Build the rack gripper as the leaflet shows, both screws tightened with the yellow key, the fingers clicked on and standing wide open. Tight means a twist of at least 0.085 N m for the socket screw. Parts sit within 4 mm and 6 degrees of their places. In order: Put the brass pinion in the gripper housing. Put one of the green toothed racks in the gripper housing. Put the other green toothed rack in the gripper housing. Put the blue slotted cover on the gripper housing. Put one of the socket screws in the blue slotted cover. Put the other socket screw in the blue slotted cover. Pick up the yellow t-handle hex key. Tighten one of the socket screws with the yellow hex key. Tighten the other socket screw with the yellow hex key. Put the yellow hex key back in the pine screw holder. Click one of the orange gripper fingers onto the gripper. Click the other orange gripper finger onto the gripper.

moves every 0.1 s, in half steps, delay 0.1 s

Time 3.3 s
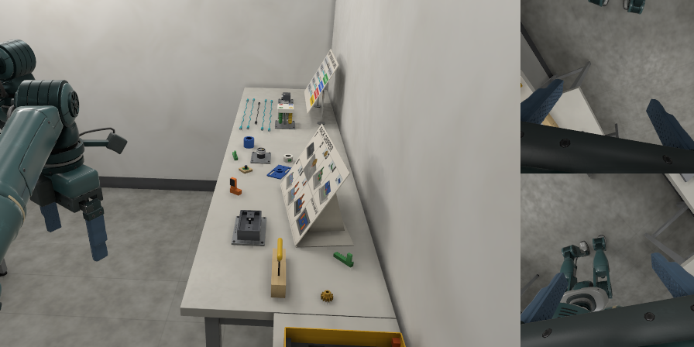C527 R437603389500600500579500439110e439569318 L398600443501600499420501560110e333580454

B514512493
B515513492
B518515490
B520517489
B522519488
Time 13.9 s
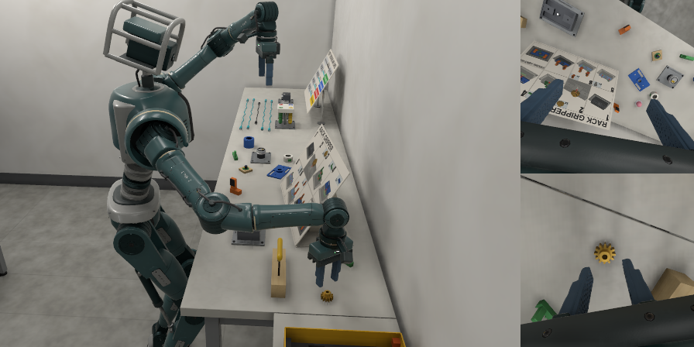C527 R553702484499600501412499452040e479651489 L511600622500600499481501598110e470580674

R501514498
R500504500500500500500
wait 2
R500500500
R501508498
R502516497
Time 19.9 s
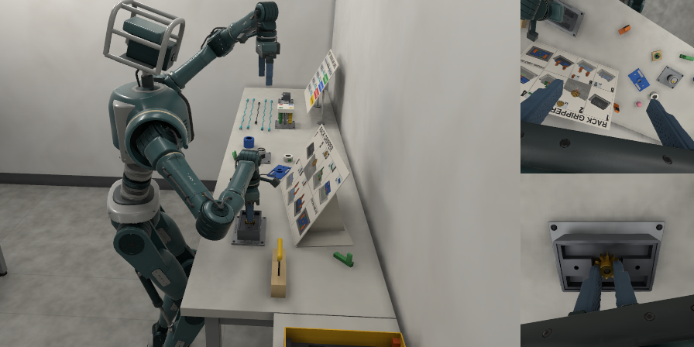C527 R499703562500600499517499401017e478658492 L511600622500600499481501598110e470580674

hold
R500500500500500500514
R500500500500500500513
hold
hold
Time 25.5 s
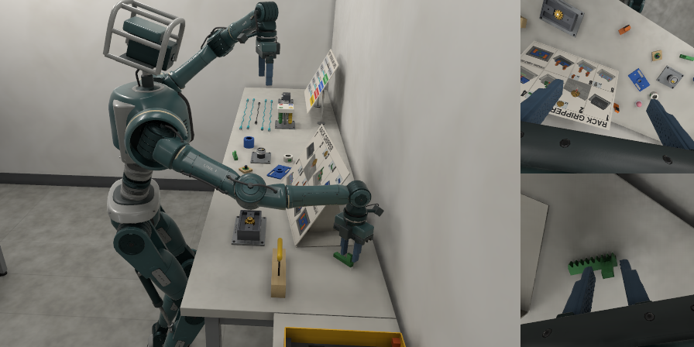C527 R576708519499600500563501422033e501652520 L511600622500600499481501598110e470580674

hold
hold
R500500500
hold
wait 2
R500484500
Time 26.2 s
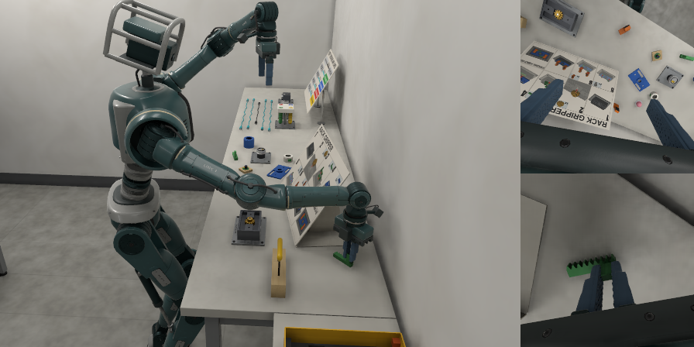C527 R576709519499600500563501422013e501652520 L511600622500600499481501598110e470580674

R496466500500498500500
R481446500500488500500
R460436500500474500500
R434442503500456500500
R412456504500442500500
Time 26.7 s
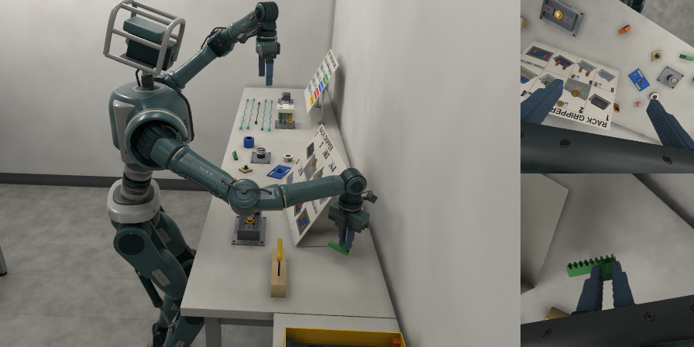C527 R570696519500600499573499432013e497652512 L511600622500600499481501598110e470580674

R398466508502428501500e434502413
R384474514501416503500e430486413
R380480528501408503500
R386480546501406503500e445470441
R395482564501404503500e467466462
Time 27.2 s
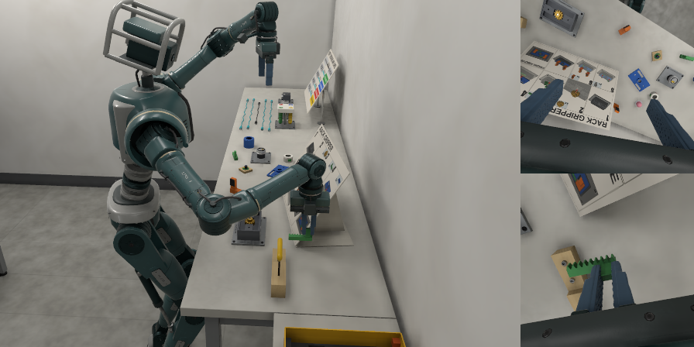C527 R542688525501600499600499500013e479652490 L511600622500600499481501598110e470580674

R405484579501404503500e487488487
R418486595501406503500e512500507
R430488607501408503500e534498524
R438490612501410503500e550492537
R442494615502410501500e558486546
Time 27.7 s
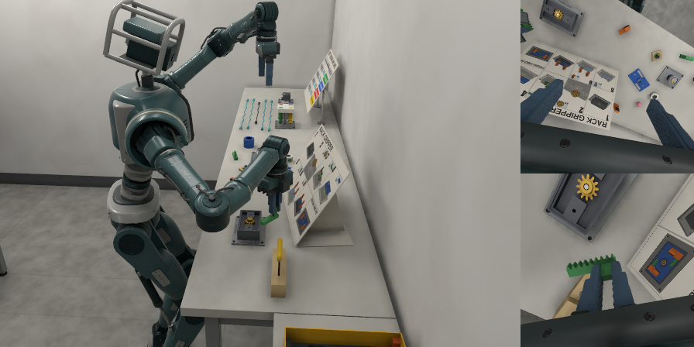C527 R519684550501600499564500577013e478648487 L511600622500600499481501598110e470580674

R447508606502418501500e558486551
R457526591502432501500e548502554
R471538564502452501500
R484542533500476500500
R493538512500492500500
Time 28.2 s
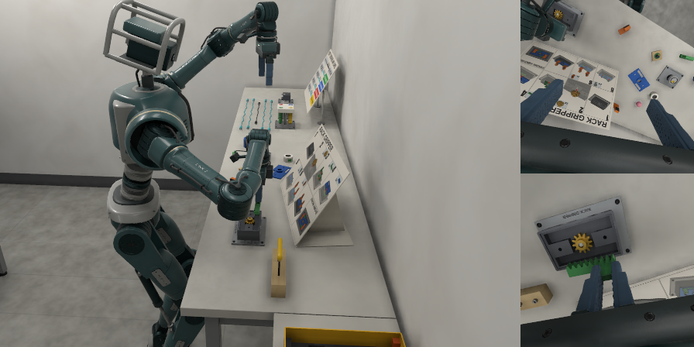C527 R507690574501600499508501600013e491648500 L511600622500600499481501598110e470580674

R500528504
R502516501
R500506500
hold
hold
hold
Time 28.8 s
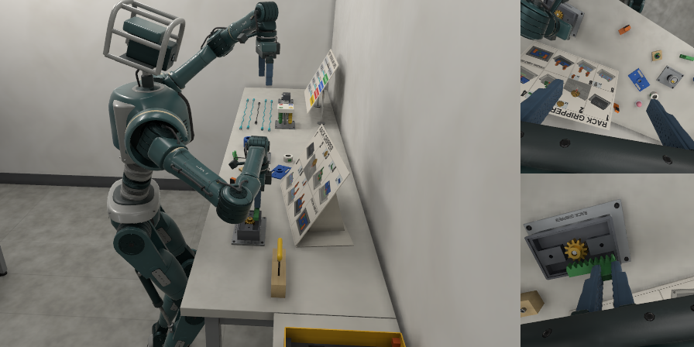C527 R507695575501600499506500600013e491651501 L511600622500600499481501598110e470580674

R500502500
R501504498
R501506498
R501508498502498501500
R501508498
R501508498
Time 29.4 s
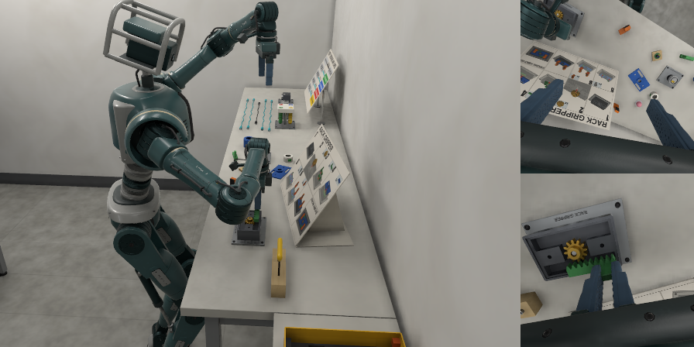C527 R507697574500600500505500600013e490651501 L511600622500600499481501598110e470580674

R500508500
R500508500
R500510500
R500510500
R500508500
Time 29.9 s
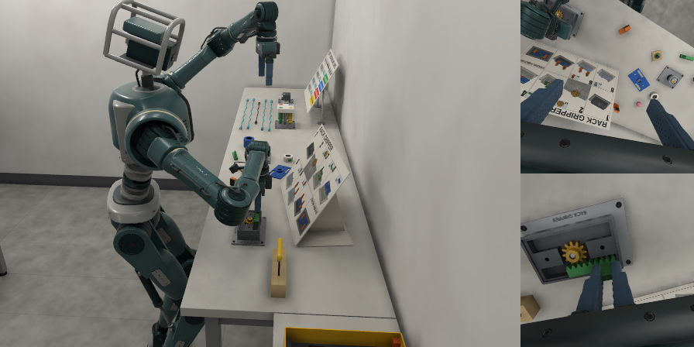C527 R507699574500600500505500600013e490652500 L511600622500600499481501598110e470580674

R500508500
R500508500
R500508500
hold
hold
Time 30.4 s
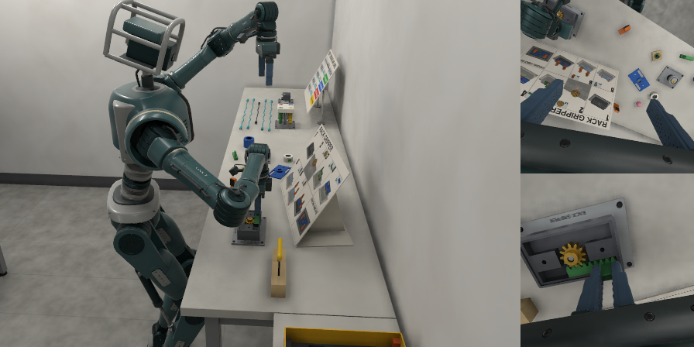C527 R507701574500600500505500600013e489653500 L511600622500600499481501598110e470580674

R500502500500500500515 L499502502500500500460
R500502500500500500513 L496512510500500500460e494498517
R500498500 L494524520500500500460e486494534
R500486500 L489540536e477494552
R499472497 L483558549500500500460e467494567
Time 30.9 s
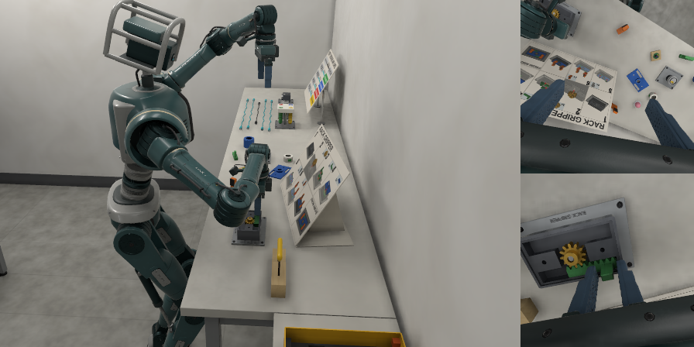C527 R507701574500600500505500600026e489653500 L510604625500600499481501598102e469579678

R501454487 L478574564500500500460e463506581
R504440472 L475584574499500502460e467526590
R508440439 L474592578499500502460e471540591
R513446409 L473594580500500500463e469548587
R513456394 L472590577e464550579
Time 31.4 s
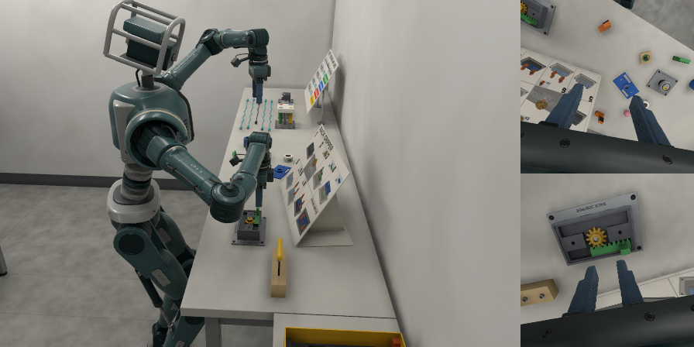C527 R508687564500600500505500600026e487646494 L504626644500600499481501598057e460583700

R513462390 L471590576e459550571
R513462390 L471590579e454552568
R513462394 L470592581e453564567
R511468408 L470590581
R508474424 L469592582
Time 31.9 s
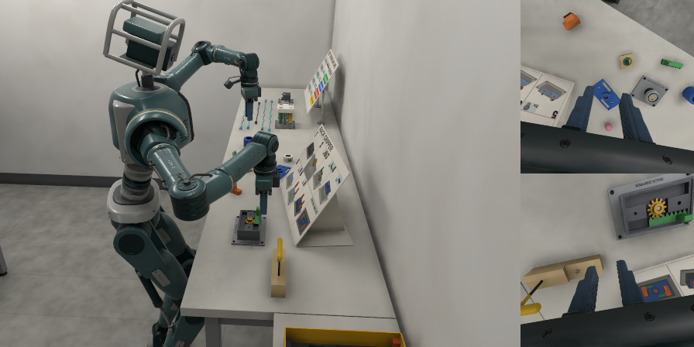C527 R512676535500600500505500600026e466633477 L496652666500600499481501598033e448599721

R505480447 L469590582
R504486467 L469590582
R502494485 L469592582
R500498496 L470594581
L471592579
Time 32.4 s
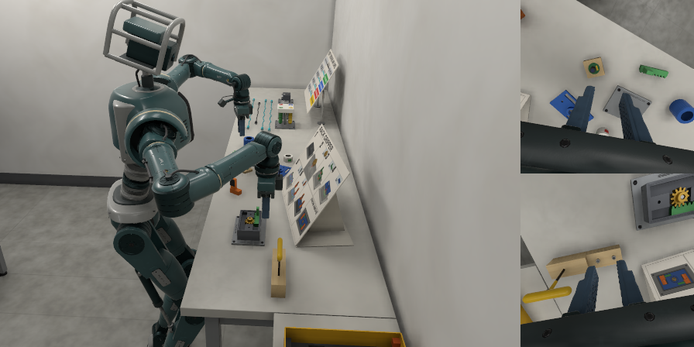C527 R513672524500600500505500600026e457629473 L488677689500600499481501598033e430616733

L472588577
L477576566
L481560552
L486540536
L492524523
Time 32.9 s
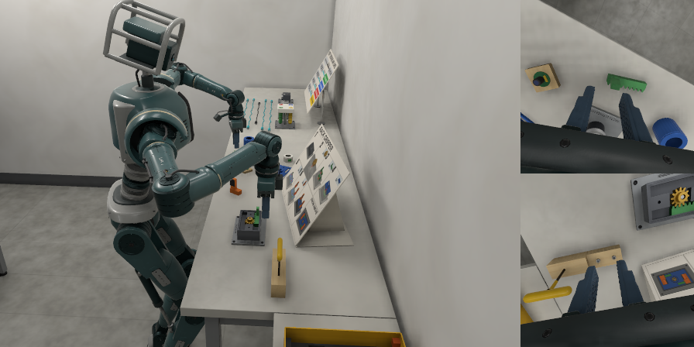C527 R513672524500600500505500600026e457629473 L481698706500600499481501598033e416625736

L498512511500500500500
hold
hold
hold
L498506499
L498518499
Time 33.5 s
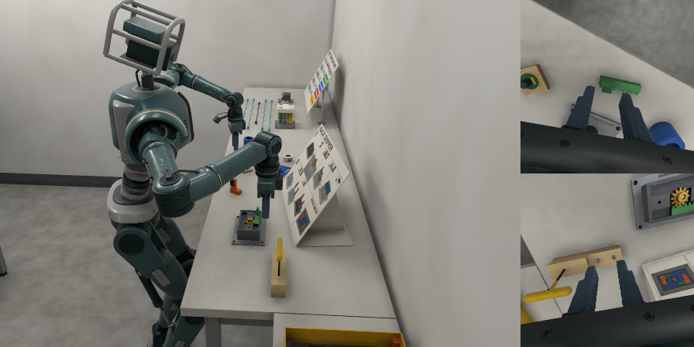C527 R513672524500600500505500600026e457629473 L481700708500600499481501598033e414626737

L499528497
L499532497
L498528499
L499520502
L502512501501502498466
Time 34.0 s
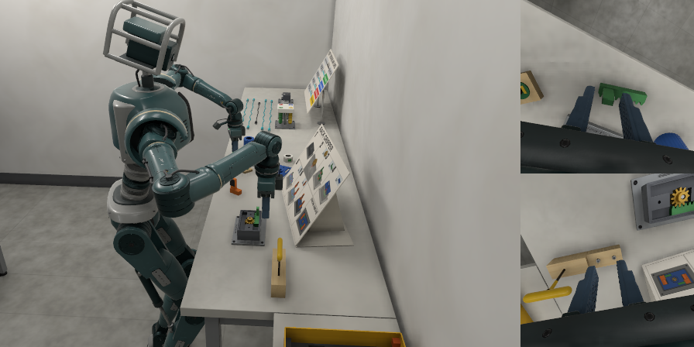C527 R513672524500600500505500600026e457629473 L481707708500600499481501598033e416627737

hold
L500500500500500500500
hold
hold
hold
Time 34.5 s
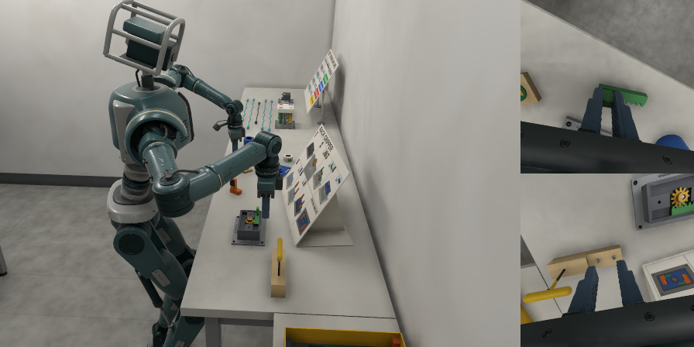C527 R513672524500600500505500600026e457629473 L481708708500600499481501598013e416628736

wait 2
L500486500
L498470499
L492452490
L487440475500498500500
L488440445502496501500
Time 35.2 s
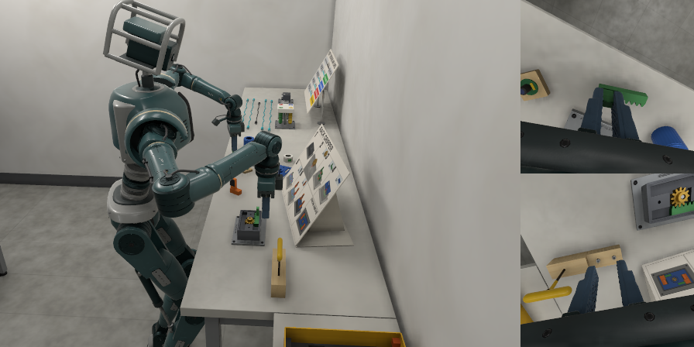C527 R513672524500600500505500600026e457629473 L480700706501600499481501598013e414627737

L494450413501494503500
L511466393499492502500
L525478386498492499500e602474482
L531484384500494500500
L533486384500494500500
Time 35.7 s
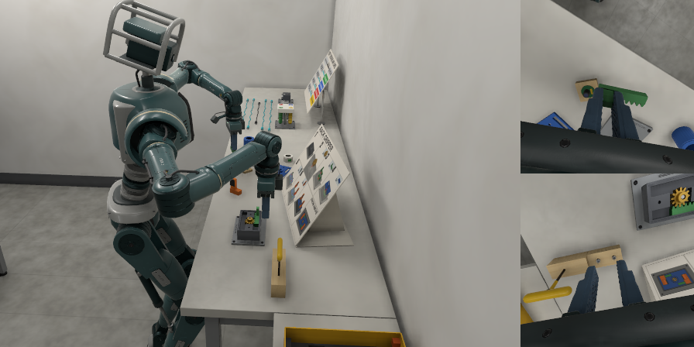C527 R513672524500600500505500600026e457629473 L482690681500600500475500597013e428623735

L536486383497494501500
L538486387497492501500
L538488387498492499500e605486427
L540490385498494499500e598484416
L540488385498494499500
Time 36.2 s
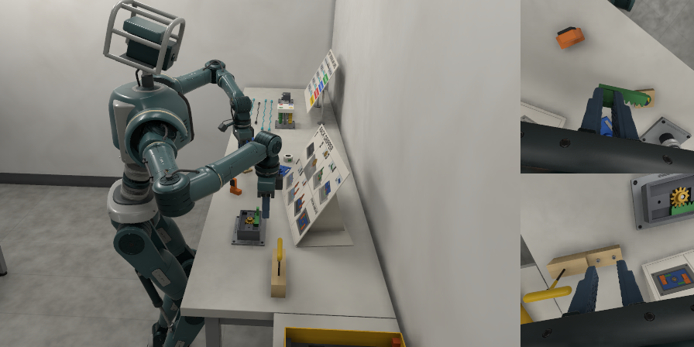C527 R513672524500600500505500600026e457629473 L491686649500600500469500595013e460618718

L538488387498494499500
L541488386498494499500
L541492386500494500500
L541492386498494499500
L542492389498494499500e537498393
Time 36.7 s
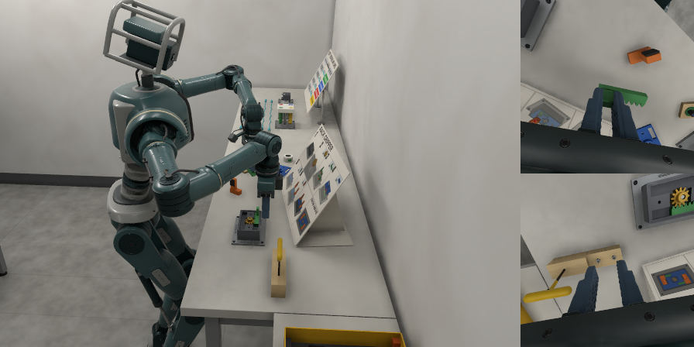C527 R513672524500600500505500600026e457629473 L502683617499600500463500593013e481616691

L540492388499494497500
L536494390499494497500
L531494406498494499500
L527496427498496499500
L521496452498496499500
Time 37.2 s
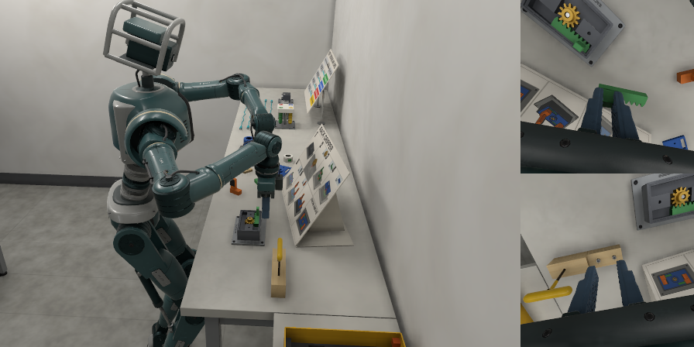C527 R513672524500600500505500600026e457629473 L511682589500600500458500591013e488617661

L514498471
L507498488
L504500498
L502500501
hold
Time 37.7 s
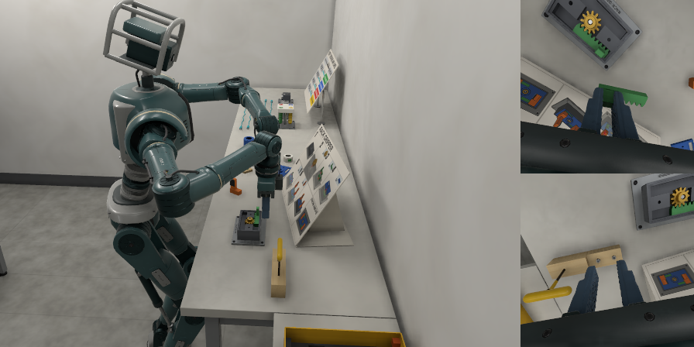C527 R513672524500600500505500600026e457629473 L513681583500600499457501590013e487618653

B500500499
B500502492
B500505479
B500509464
B501513451
B501515440
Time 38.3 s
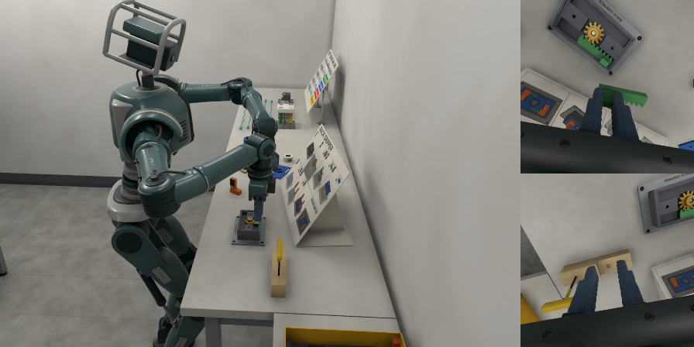C527 R506672519500600500513500599026e449629472 L511681578500600499464501593013e490618650

B501517433
B501518429
B502518429
B502516433
B501515440
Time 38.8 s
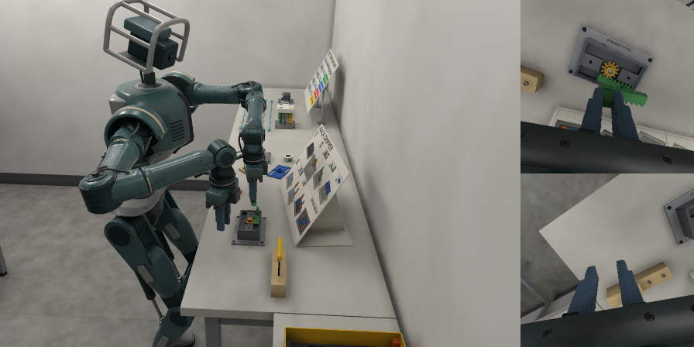C527 R481672506500600500538500592026e415629476 L501681562500600499489501599013e499618637

B501513449
B501510461
B500506475
B500502490
hold
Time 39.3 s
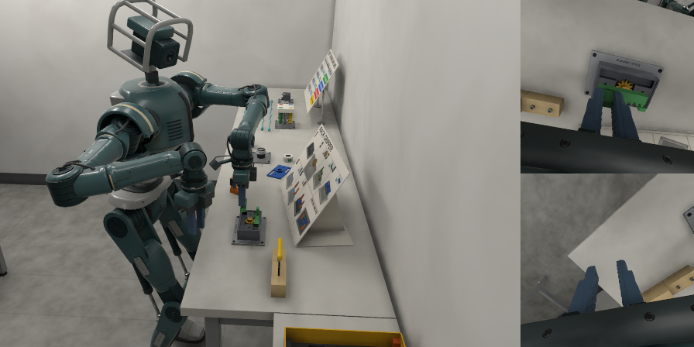C527 R465672502500600500552500585026e393629483 L494681554500600499505501600013e504618627

hold
hold
hold
L500510500
L498522499
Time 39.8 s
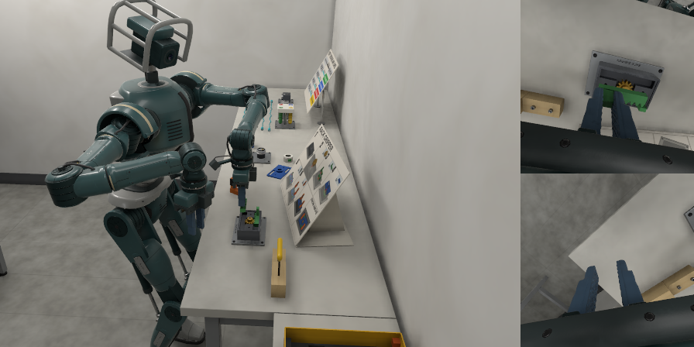C527 R466672502500600500552500586026e393629483 L494681554500600499504501600013e504618627

L496536500
L496544500499502497500
L498542499
L500530500500500500500
L500522500
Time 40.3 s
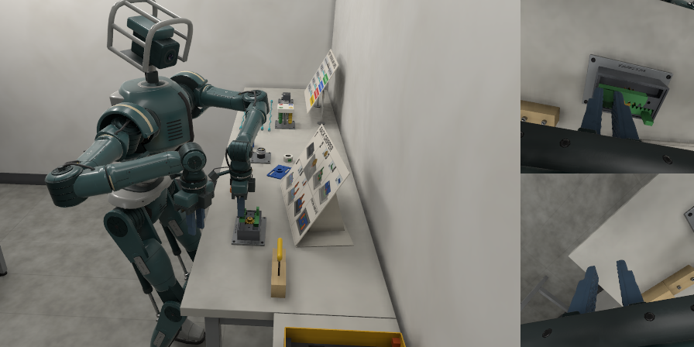C527 R466672502500600500552500586026e393629483 L493691553501600499505501600013e504623626

L500516500
L500508500
hold
hold
L500502500
L499508502
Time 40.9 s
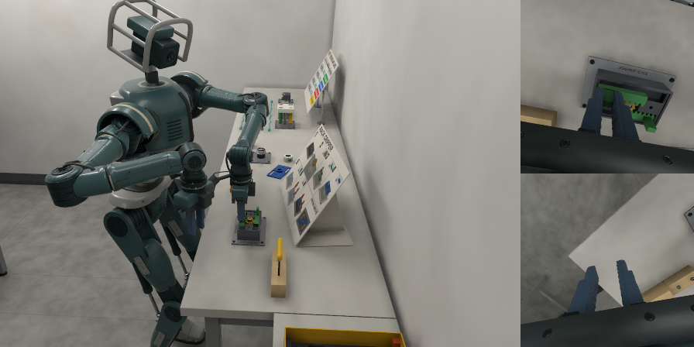C527 R466672502500600500552500586026e393629483 L493694554500600499505501600013e504625626

L499510502
L502510501498502499500
L502510501
L499510502500500500500
L500508500
